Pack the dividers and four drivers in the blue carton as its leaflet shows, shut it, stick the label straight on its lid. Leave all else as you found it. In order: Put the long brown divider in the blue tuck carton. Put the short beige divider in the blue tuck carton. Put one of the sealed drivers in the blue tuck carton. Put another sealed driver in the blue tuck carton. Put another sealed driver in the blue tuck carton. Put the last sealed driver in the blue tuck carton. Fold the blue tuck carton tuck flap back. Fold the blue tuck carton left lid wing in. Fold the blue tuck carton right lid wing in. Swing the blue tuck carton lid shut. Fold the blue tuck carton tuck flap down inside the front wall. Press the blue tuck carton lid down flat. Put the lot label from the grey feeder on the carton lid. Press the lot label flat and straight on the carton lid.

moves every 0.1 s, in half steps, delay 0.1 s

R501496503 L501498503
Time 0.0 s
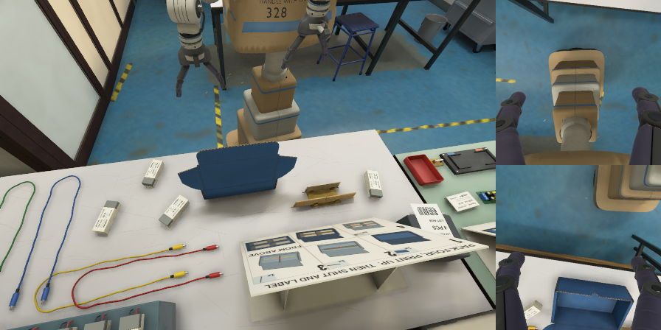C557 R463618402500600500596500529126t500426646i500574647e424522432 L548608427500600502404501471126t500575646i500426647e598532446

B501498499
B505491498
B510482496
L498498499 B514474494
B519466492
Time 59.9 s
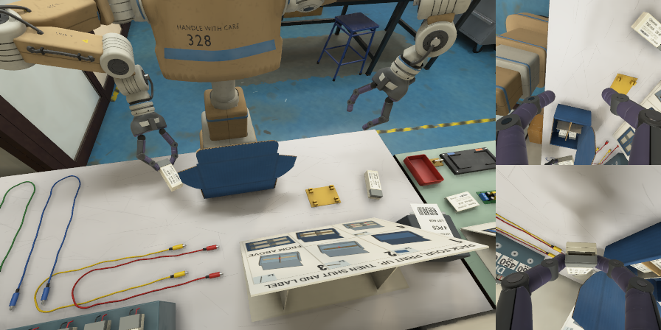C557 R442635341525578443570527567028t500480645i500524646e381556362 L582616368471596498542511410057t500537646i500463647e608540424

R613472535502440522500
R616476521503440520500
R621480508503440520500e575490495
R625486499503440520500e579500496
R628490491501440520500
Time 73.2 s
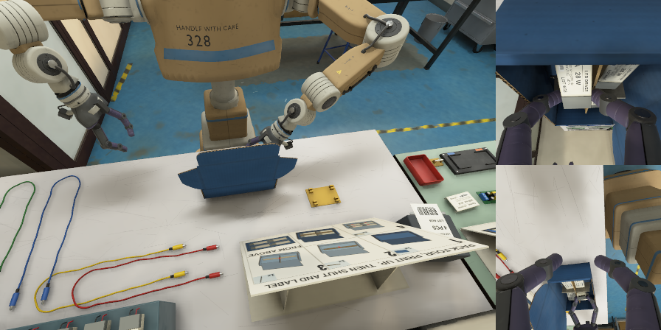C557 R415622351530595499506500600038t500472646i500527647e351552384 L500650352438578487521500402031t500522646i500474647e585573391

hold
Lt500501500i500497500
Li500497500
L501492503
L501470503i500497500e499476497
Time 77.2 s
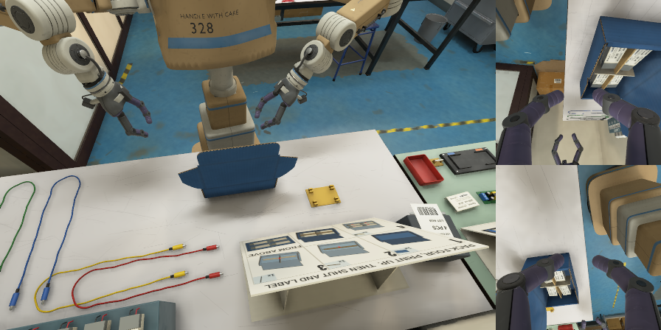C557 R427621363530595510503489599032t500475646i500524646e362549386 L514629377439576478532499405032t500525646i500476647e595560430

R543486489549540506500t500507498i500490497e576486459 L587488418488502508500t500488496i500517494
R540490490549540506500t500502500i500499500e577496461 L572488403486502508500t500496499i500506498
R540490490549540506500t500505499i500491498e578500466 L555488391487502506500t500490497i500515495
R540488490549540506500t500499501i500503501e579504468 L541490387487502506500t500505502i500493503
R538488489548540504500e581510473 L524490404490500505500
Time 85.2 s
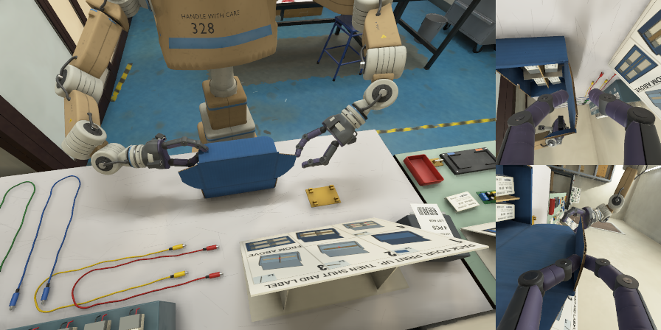C557 R471616335600498508496402522000t500496644i500509646e380602384 L538625338431566469530487405024t500521646i500480647e582564419

R499516497455502493500
R500510500474502496500i500462475
R499506502488500498500
R499502504496500500500
R499500504
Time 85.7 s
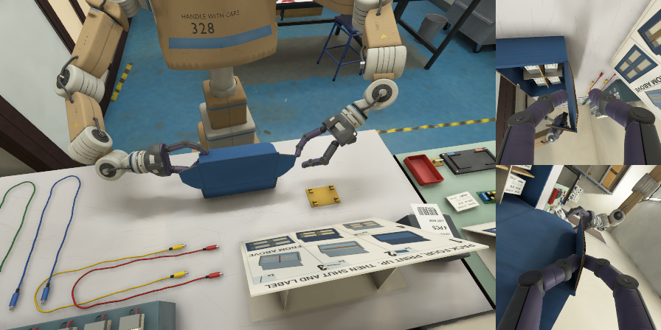C557 R471619335599495509491413549000t500496644i500509646e382601382 L538625338431566469530487405024t500521646i500480647e582564419

hold
R499498504510500502500t500512494i500478489
R497492507526500506500t500501499i500498499
R498486510544500508500t500498500i500502500
R498482510562500511500t500496500i500503500
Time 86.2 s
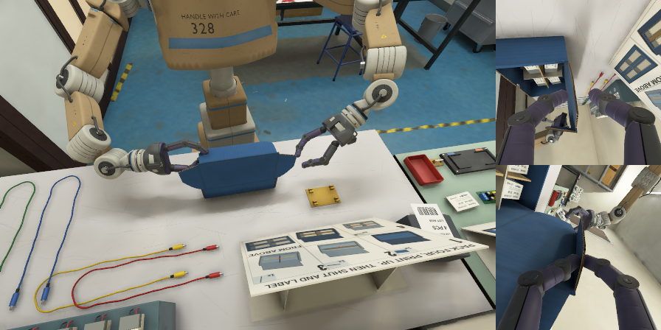C557 R471618335600496508493408539000t500495645i500511647e381602383 L538625337431566469530487405024t500521646i500480647e582564419

R499478508570500512500t500489500i500507499
R500476506572500513500t500484501i500512499
R487476506558498510500i500512499
R459480501540498507500t500493501i500510499
R438488500513498505500i500502500
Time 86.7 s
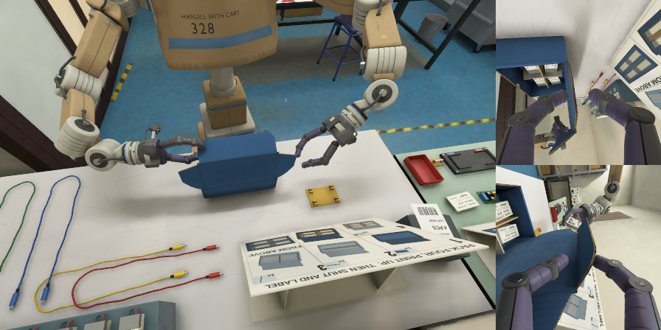C557 R469614335600502508503402483030t500479646i500525646e380602384 L538625337431566469530487405024t500521646i500480647e582564419

R438496500486492508500t500498500i500497500
R449502500466486510500t500499500
R464504499453484512500
R474506501446482513500
R481508504443480514500
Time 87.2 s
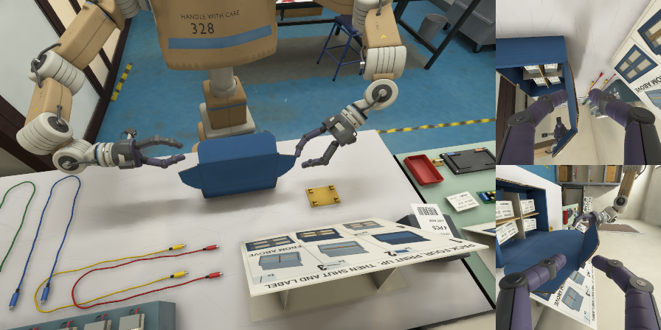C557 R455615334598512515512401505030t500477646i500524646e375590380 L538625337431566469530487405024t500521646i500480647e582564419

R482508502443480514500
R487508501445482515500
R488506498445482515500
R491506496445480515500
R494508493445480515500
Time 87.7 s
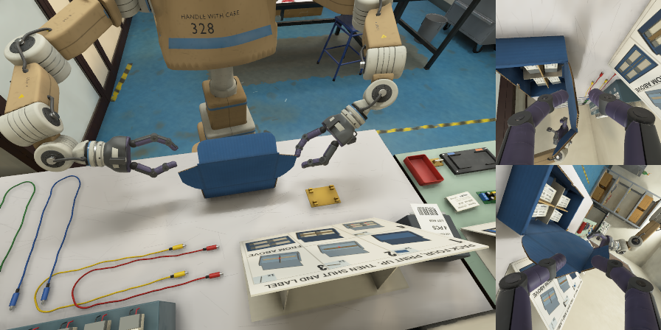C557 R451618333592534520518419555030t500477646i500524646e375578377 L538625337431566469530487405024t500521646i500480647e583564419

R498508493445482515500
R499508491445482515500
R500506489446482513500
R504506489446482513500
R507508488446482513500
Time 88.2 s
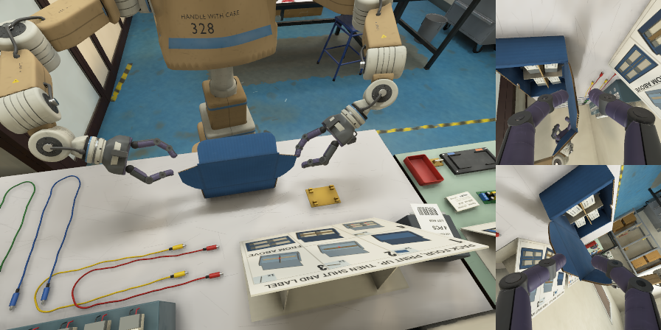C557 R450621330584554513513458590030t500477646i500524646e374570376 L538625337431566469530487405024t500521646i500480647e583563419

R508508486443482514500
R506508485443484514500
R507506488450486513500
R506502490462488509500
R505500493476492506500
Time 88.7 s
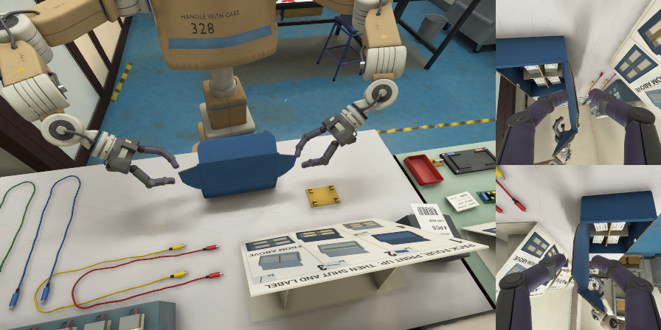C557 R451625325575566496501505600030t500477646i500524646e371567378 L538625338431566469530487405024t500521646i500480647e583564419

R503500499488496504500
hold
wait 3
R501498503
R502498501
hold
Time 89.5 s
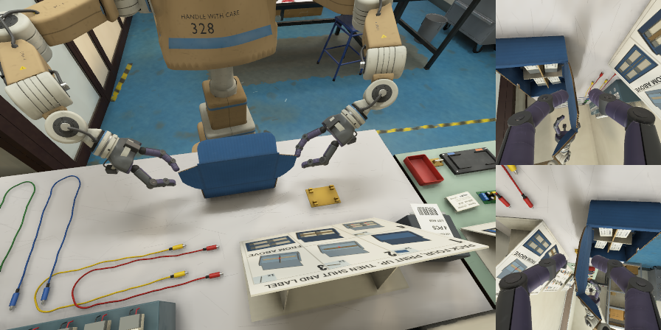C557 R451626324574567493498513599030t500477646i500524646e370567378 L538625337431566469530487405024t500521646i500480647e583564419

hold
hold
R518512505t500504500i500496500 L484512502t500498500i500503499
R535526505 L468526500500498500500t500495498i500508497
R539530504t500501500i500500501 L462530498t500499500i500501500
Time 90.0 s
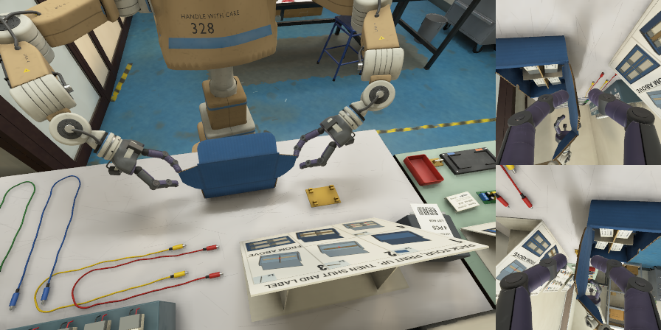C557 R454628324574567493498513599026t500479646i500522646e371567377 L536627337432566469530487405021t500520646i500482646e582564419

R535524505500500500500t500506498i500491497 L467526498i500498501
R519512505t500501500i500499500 L480514501
R507502505t500505499i500492498
Rt500498501i500502501
Ri500502501 L500496504
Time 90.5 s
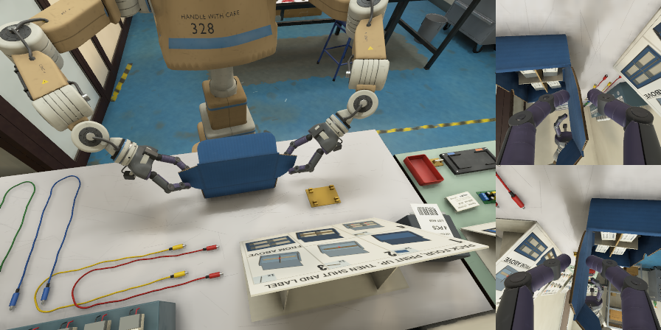C557 R459632325574567493498512599015t500484645i500516645e376571375 L531632336432566469530487406021t500519646i500482647e579568417

Rt500503501i500498501 Lt500495500i500505500
Ri500497501
Rt500505500i500496500 Lt500495500i500505500
Rt500505500i500495500 Lt500495500i500505500
Rt500505500i500495500 Lt500495500i500505500
Rt500505500i500495500 Lt500495500i500505500
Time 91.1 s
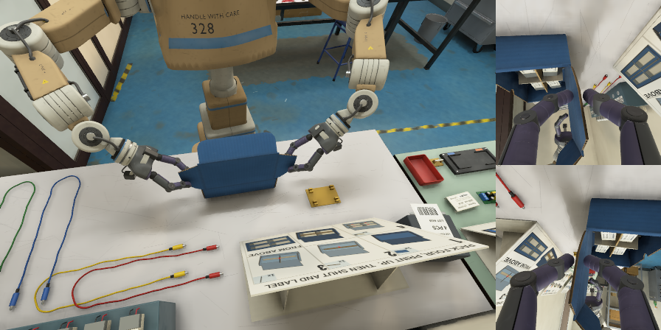C557 R459632325574567493498513599009t500488646i500513646e376571375 L531632336432566469531487406009t500513646i500487647e579568417

Rt500505500i500495500 Lt500495500i500505500
Rt500504500i500495500 Lt500495500i500505500
Rt500503498i500496498 Lt500498499i500505498
Rt500508496i500487494 Lt500493496i500513494
Rt500513493i500480489 Lt500487493i500520489
Rt500514492i500479488 Lt500486492i500521488
R500496504501502498500t500515493i500479489 L500498506502496501500t500485492i500522488
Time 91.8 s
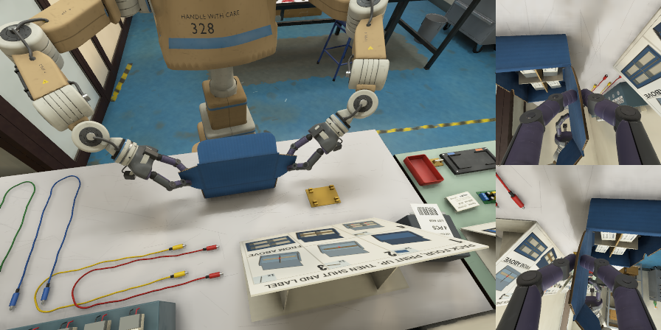C557 R459632325574567493498512599000t500493646i500508646e376571375 L531632336432566469530487406000t500507646i500493646e579568417

R499496513507518498500 L499496515507480505500i500521489
R500496523514536497500t500514493 L495496524512464509500t500486493
R500494532519550495500 L490496531515452512500
R505494536522556493500e462516526 L486496531516444515500
R512496535521560489500e476512517 L480496529517440517500
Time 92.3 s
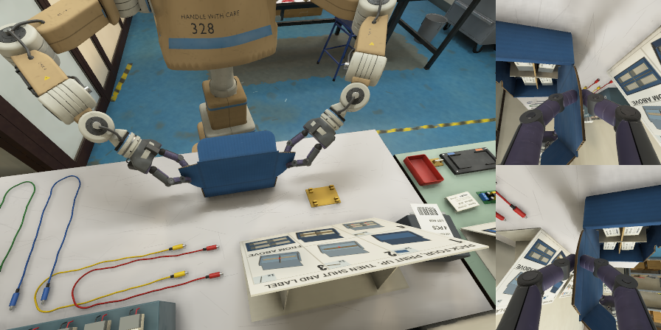C557 R459632328573566483520504598000t500494646i500508646e369573379 L530632339437566459551496414000t500507645i500493646e588570423

R520496531521558489500 L474496524516442519500
R525496529520558486500 L466498521514442520500e504516506
R529498524519558484500 L464498516514442520500e494520498
R533500521519558484500 L463498512513442522500e484522487
R533500519517556483500 L466500506510444523500e474520479
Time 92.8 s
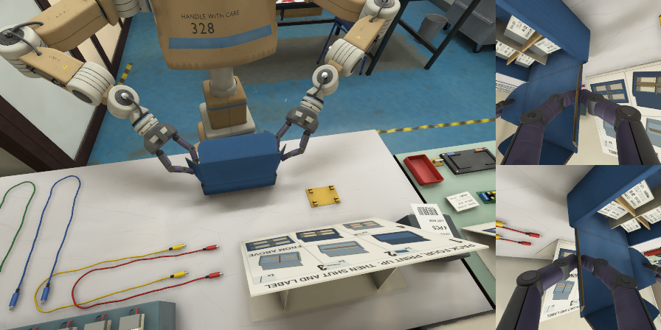C557 R462632334563565458566482573000t500494645i500507646e366577382 L525632345455564438587517453000t500507645i500493646e593575429

R529504520511546483500 L469504509505454521500e478526485
R522512526505532482500 L472512517497466518500e486538497
R511528538491516484500 L480528531485484511500e505554521
R502542544480500486500 L485542539476500506500i500523487e516566541
R495552541476494489500 L491552539473506503500
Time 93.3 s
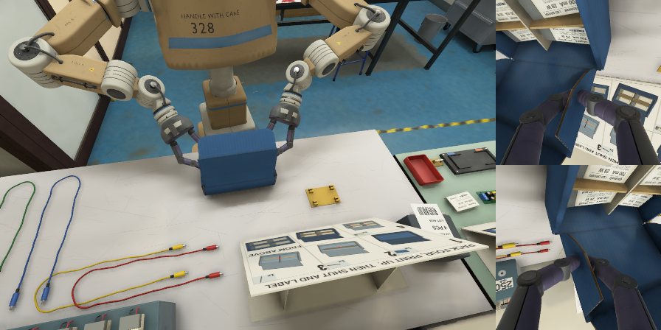C557 R468634339555559441583466545000t500495644i500509647e370584381 L520634348469558425593533486000t500506644i500492647e591583428

R493552529476494491500t500512495i500477487 L496552528473506503500
R494534515483496494500 L499534515482504502500t500489495
L500516506
hold
R502502501
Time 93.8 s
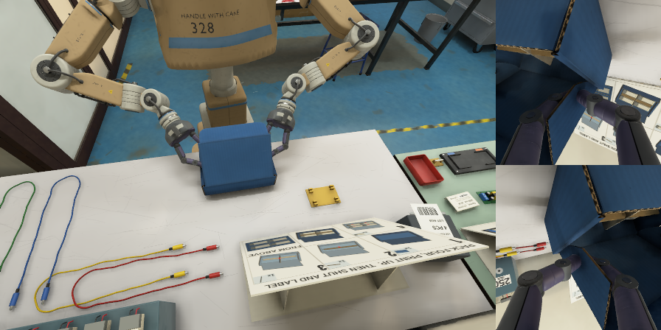C557 R466642345561546435579468551000t500496644i500510647e366598390 L519642354466544417592531479000t500505644i500492647e593596437

R499498502500500500500
Rt500510495i500476486
hold
hold
R499498502500500500500
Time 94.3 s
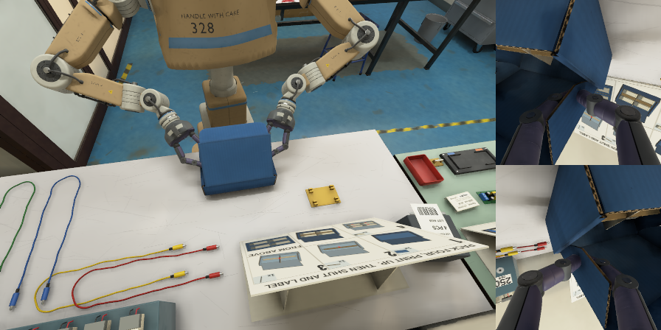C557 R466642345560545435580468551000t500496644i500510647e366598390 L519642354466544417592532478000t500505644i500492647e593596437

hold
R501498503
hold
Rt500509496i500476487
Rt500504498i500488495
Rt500499500i500501500
Rt500498500i500502500 Lt500490496i500525486
Rt500496500i500504500
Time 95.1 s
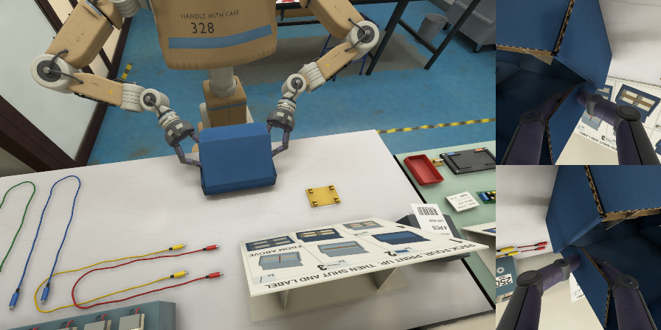C557 R466642345560545434580468551000t500494645i500511648e365598390 L519642354466544417592532479000t500505644i500492647e593596437

Rt500487501i500511499
Rt500472501i500522499
Rt500461499i500530499
Rt500461499i500535499
Rt500471500i500533500
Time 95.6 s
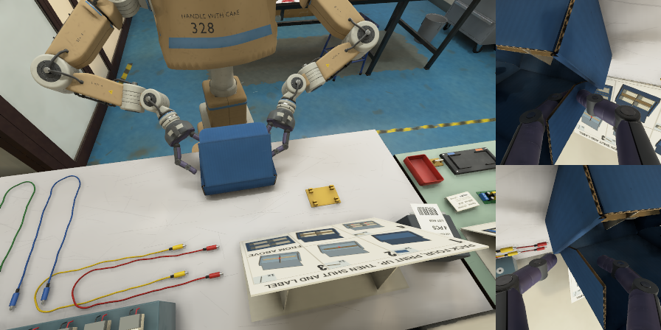C557 R466642345560546435580468551061t500459645i500536647e366598390 L519642354466544417592532478000t500505644i500492647e593596437

Rt500485501
Rt500492501
hold
Rt500499500
hold
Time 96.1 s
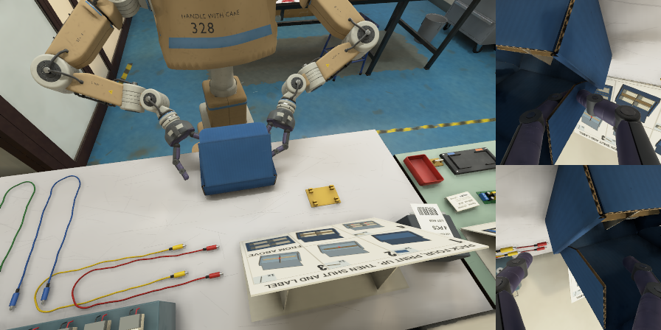C557 R466642345560546435580468551112t500435646i500563647e366598390 L519642354466544417592532478000t500505644i500492647e593596437

Lt500491497i500525485
hold
R497498520498498499500
R491498550
R463494546505490504500
R423488515516478508500
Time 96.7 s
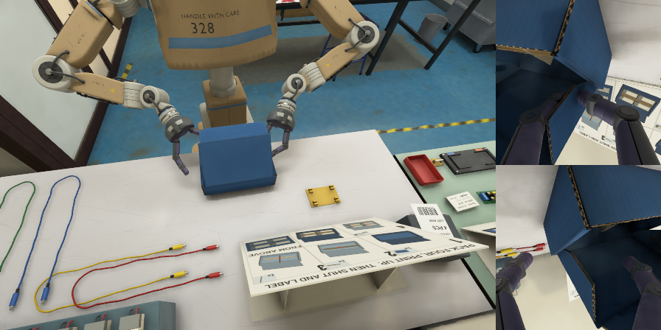C557 R464643351562546436579468553111t500436646i500564647e364599392 L519642354466544417592532478000t500505645i500491647e593596437

R400480481525468512500
R396472458534462517500
R427458433539458521500
R471440409541458522500
R520432405540460520500e608446387 Li500526484
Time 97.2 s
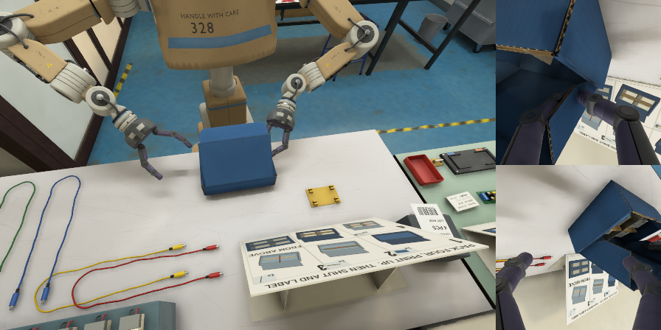C557 R444636342569565470564463567112t500436646i500564647e350576396 L519642354466544417592532479000t500506645i500492647e593596437

R561436421536464518500e649436380
R588450450528470515500
R608470486519480512500
R619490514512488509500
R620502527507492505500
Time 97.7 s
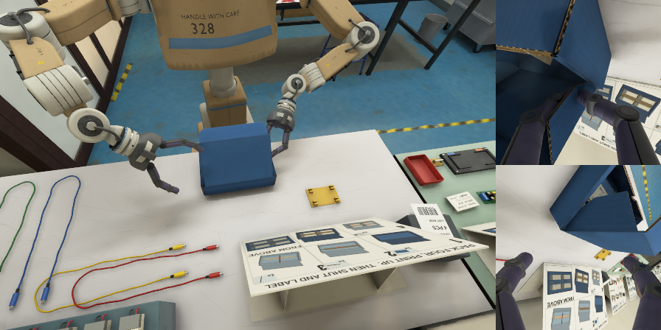C557 R463626329564576506551451571111t500436646i500564647e383564372 L519642354466544417592532478000t500506645i500492647e593596437

R612510532505492504500
R593516536
R572520534502498501500
R552520531
R534516524
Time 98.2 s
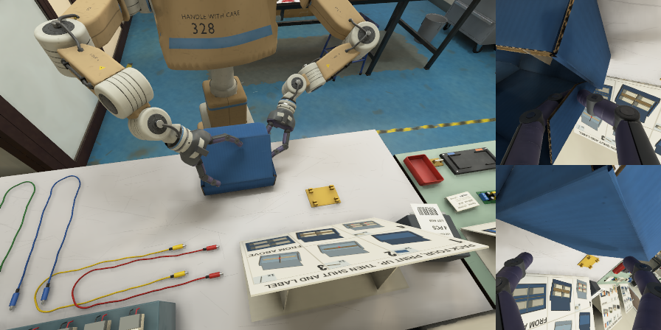C557 R488630337562578513548450572111t500436646i500564647e405566368 L519642354466544417592532479000t500506645i500492647e593596437

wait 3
Ri500501499
hold
R497498501
R496498500
Li500527483
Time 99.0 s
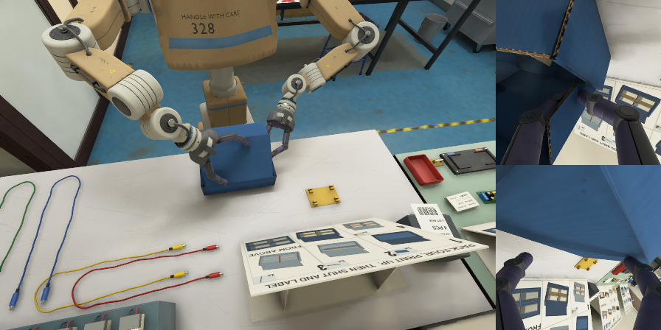C557 R491632339562578512549450572112t500436646i500564646e407568368 L519643354466544417592531478000t500506645i500492647e593596437

hold
hold
R499498504 Lt500496499i500515493
Lt500499500i500501500
Ri500500501 Lt500502500i500498500
Lt500504500i500496499
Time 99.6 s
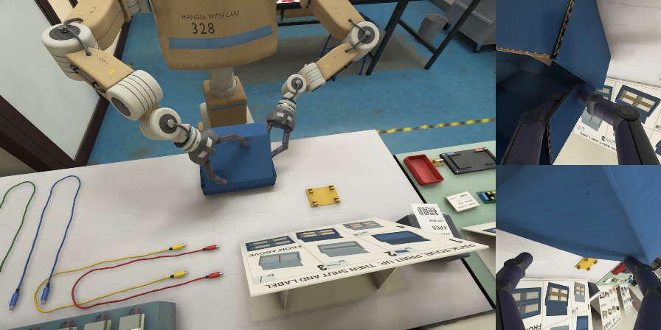C557 R491632339562578512548450572112t500435646i500564646e407568368 L519643354465544417592532478000t500506645i500490648e593596437

Lt500510500i500493499
Lt500511500i500493499
Ri500499500 Lt500510501i500496500
Lt500503501
L497496514t500499501
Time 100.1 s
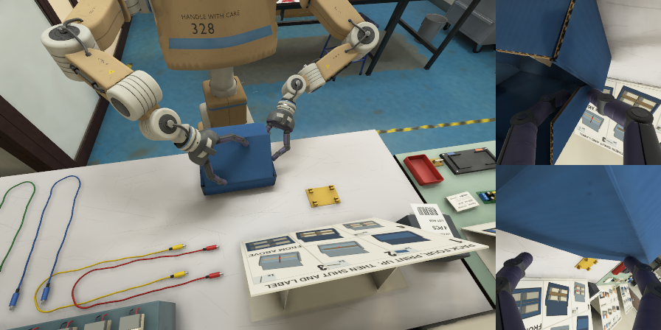C557 R491632339562577513548450572112t500435646i500565647e406568368 L518643354465544417592531478020t500519646i500483647e593596437

L490494537
L486492559506500507500
L484486569516496519500
L483482571526494532500
L483482566532494540500e524472516
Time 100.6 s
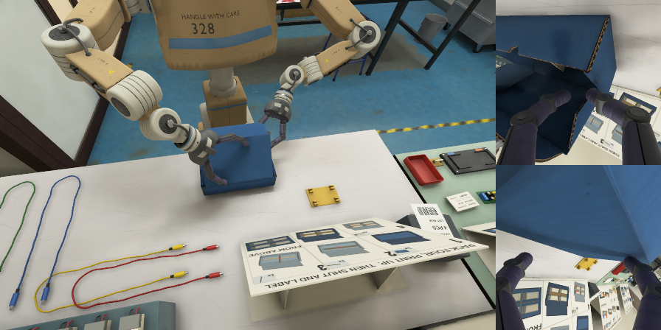C557 R491632339562577512548450571112t500435646i500564647e406568368 L516641366462547420589541482018t500517646i500483647e595597441

R497502507490500498500i500499500 L478478556535492543500
R497510518475500497500 L471478547537492544500
R497518518470500495500 L462474537538494547500
R499522508478500496500 L456470526538494547500
R500524494488500498500 L452468514538494545500
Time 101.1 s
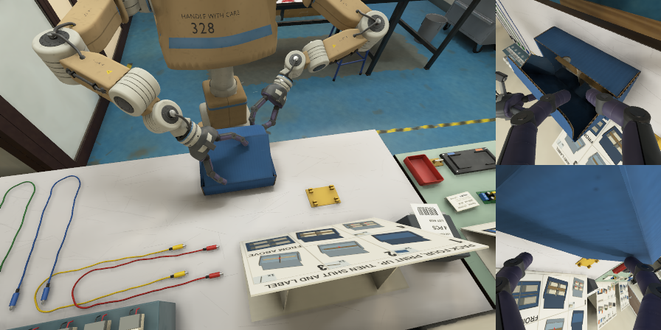C557 R491635341564577501547459578113t500435646i500565646e399571368 L508637379447553433566575506018t500517646i500483647e600591443

R504524484498500499500 L447464505537494542500
R503524480507500503500i500497501 L450466502532494538500e483482468
R503524482516500504500 L458472503525494531500
R502520488521500506500i500496501 L473480503516498519500
R501516496526500506500
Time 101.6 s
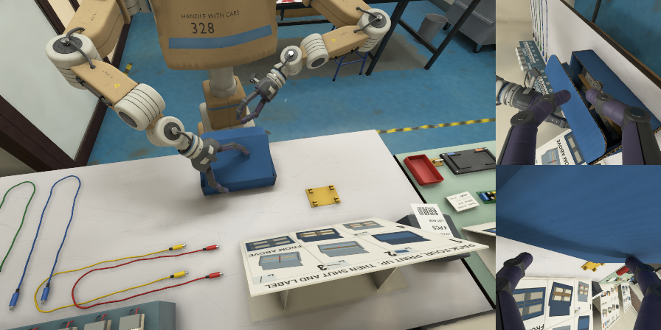C557 R492641336564577506548455576114t500435646i500566646e404574368 L496630380433550445538587533018t500517646i500483647e597587436

R500508500519500505500i500495501 L497496503501500503500
hold
Ri500496501
R499496504500500500500
hold
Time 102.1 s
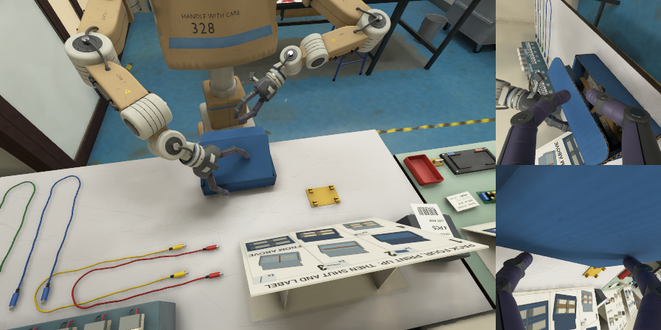C557 R492643336562577515549448570111t500435646i500563647e414573369 L495629380432550445536587534018t500517646i500483647e596587435

Ri500498501
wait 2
Ri500499500
L500496500
hold
Ri500499500 L498498499
Ri500500501
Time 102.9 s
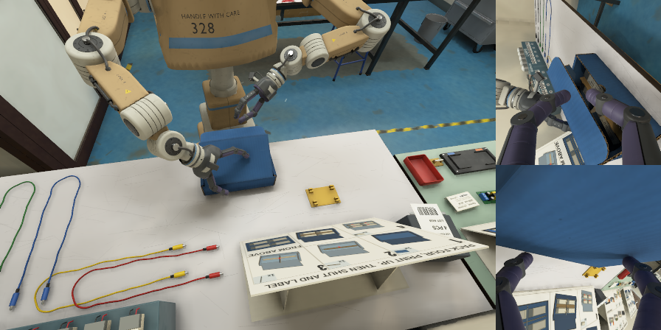C557 R492643336562577515549447570111t500436646i500563647e414573369 L495629380432550446536587534018t500517646i500483647e596587435

Ri500500501
R498498506i500501500 L497496501t500494500i500506500
R496502509506500502500 L485490483
R494504515514500503500 L472486466t500494500i500506500
R494504515516500504500 L468492460t500494500i500506500
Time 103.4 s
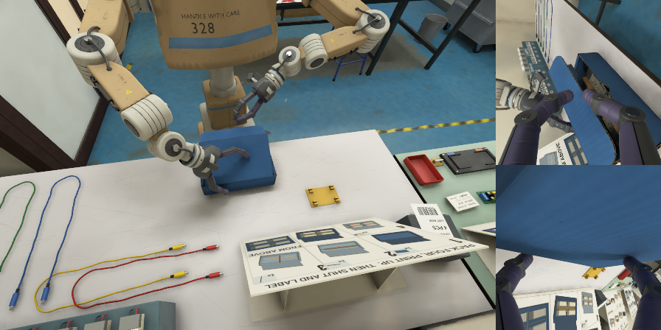C557 R491643337561577518549446568112t500436646i500564647e415573369 L493628377432549445536587534008t500512646i500487647e595587434

R494502515514500503500 L473500464t500494500i500506500
L483512476t500495500i500506500
Ri500499500 L495524485t500496499i500505498
L502530488t500492496i500513494
Ri500499500 L506528485t500488494i500519490
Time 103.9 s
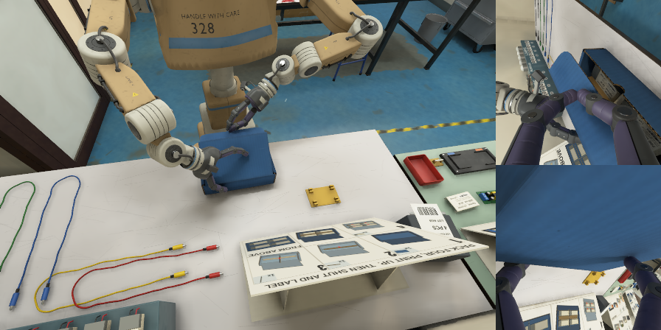C557 R491644338560576524550441563112t500436646i500565647e420573369 L489631370432550446536587534000t500505646i500492647e588588428

Ri500499500 L507524481t500485492i500524487
L509524478i500524487
L512526481
L512524485e496506499
L509516493
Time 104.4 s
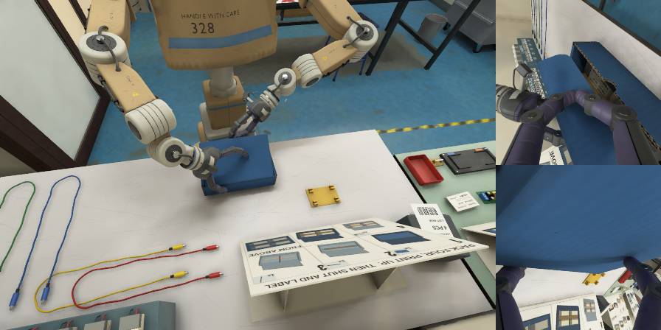C557 R491644338560576523550441563113t500435646i500564647e420573369 L491638365432549446536587534000t500503645i500493647e587592429

hold
hold
R498498506502500501500
hold
hold
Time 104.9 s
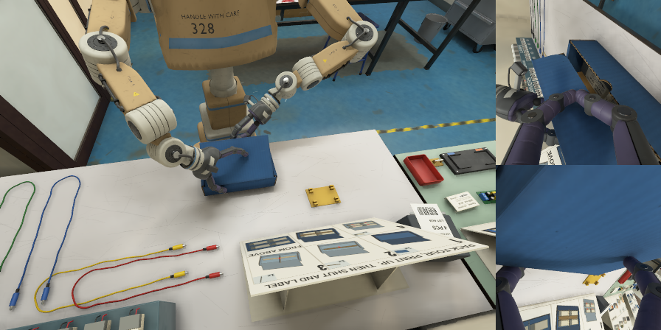C557 R491644338560577524550441564113t500434646i500564647e420573369 L491640364432549446536587534000t500503645i500493647e587592429

Rt500502501i500501500
R499498508498500499500 L500500500
R499502513490500498500 L501508503
R498504516482500497500 L502514505
R495506518476500495500t500503500i500499500 L502516505
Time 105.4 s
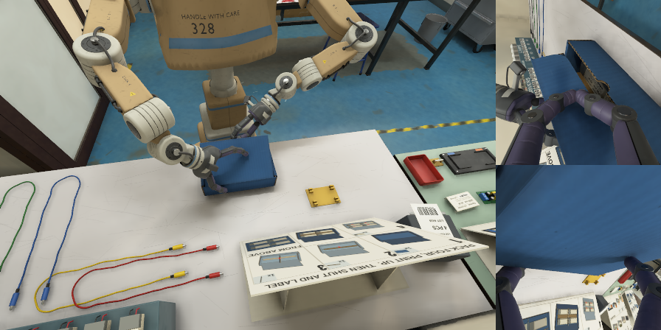C557 R491644339560577520550444566114t500434646i500565646e417574369 L491641365432549446536587534000t500503645i500493647e587593429

R496506516476500495500 L500516504
R499504515480500497500i500498501 L501514503
R499504513484500498500i500497501 L501512503
R498502510 L502506501
Ri500497501
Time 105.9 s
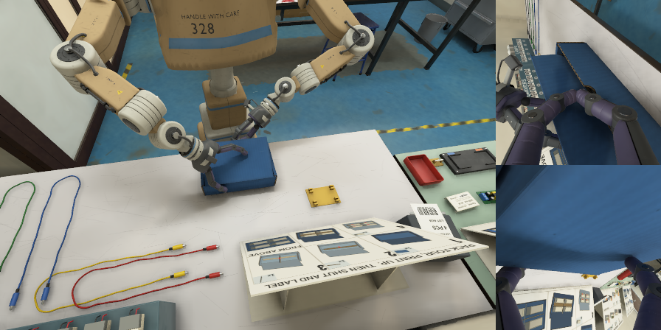C557 R490645340563577506548454575113t500436646i500565646e404578369 L491646366432550446537587534000t500504645i500494647e587596430

Rt500501501
Ri500497501
R500500506497500501500
R499502508489500500500
R500504511484500498500i500496501
R500506511487500499500t500502500
R499504508493498502500 L502496501
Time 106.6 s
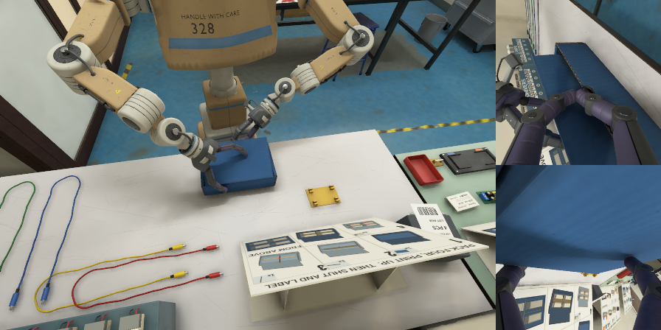C557 R490645340564576502548458577113t500435646i500565646e400579369 L491646366432550446537587534000t500504645i500494647e586596430

L499490515
L496480528499500497500
L494464526504506484500
L492454514507512471500
Ri500496501 L494450500511518459500e462388427
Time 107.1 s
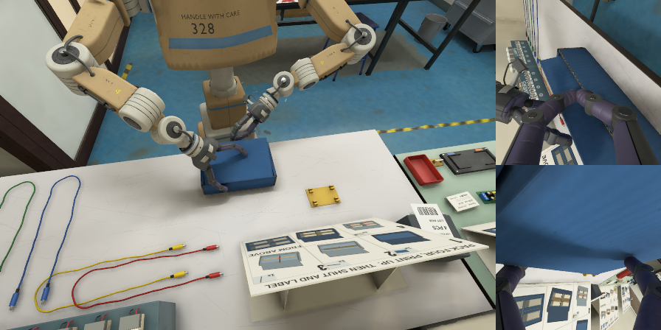C557 R490646341564577500548460578112t500436646i500565646e399579369 L491643370434553447541585534000t500504645i500494647e587593429

L496448488512520451500
Rt500499500 L504460472512518453500
Ri500495501 L508474458511514459500
L507490453510510469500
L506498457507508477500
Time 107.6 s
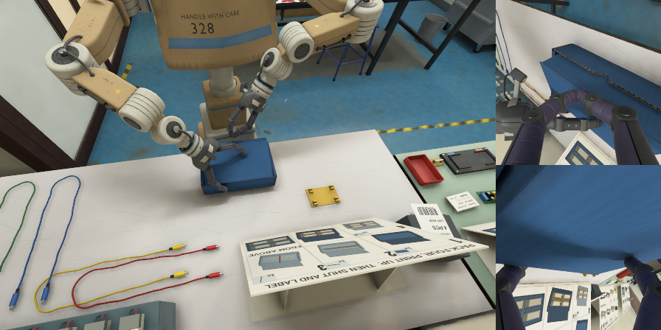C557 R490646341564577500547460578113t500436646i500565646e399579369 L491633365451579462573561532000t500504645i500494647e574568414

L505500476502504488500
Ri500494502
L501498503
hold
R501498503500500500500
